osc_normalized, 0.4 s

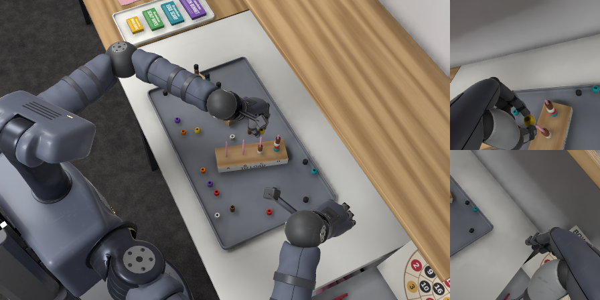R 440 -400 253, 0 0 -100, 100 0 0, 96, tips 15 -12 123, 21 106 124, 4 106 125, -13 107 122, -28 104 102. L 586 -75 152, 3 -19 -98, -98 -17 0, 5, tips 15 -33 124, 15 -63 126, 7 -44 67, -10 -41 59, -22 -40 54. Camera -8 -575 1301, 35 38 -85, 73 -68 -1

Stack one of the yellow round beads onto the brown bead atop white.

[0.000, 0.000, 0.000, 0.000, 0.000, 0.000, -1.00, 0.000, 0.000, 0.000, 0.000, 0.000, 0.000, 0.000, 0.000, 0.000, 0.000, 0.000, 0.000, 0.000, 0.000, 0.000, 0.003, 0.015, 0.002, 0.000, -0.003, 0.004, 1.00, -0.004, 0.011, 0.005, 0.000, 0.000, 0.000, 0.001, 0.000, 0.007, 0.000, 0.000, 0.000, 0.000, 0.000, 0.000]
